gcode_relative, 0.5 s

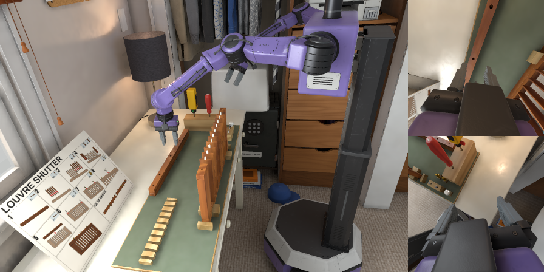R 532 -210 201, 32 50 -81, 76 -64 -9, 94. L 618 346 124, 5 -9 -99, -94 -33 -2, 42. Base. Camera 5 1208 746, 40 -77 -50, -91 -41 -9

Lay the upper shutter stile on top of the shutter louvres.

T2 G91 G1 X5.7 Y-3.9 Z-25.5 A3.0 B1.9 C-4.9 S42.4
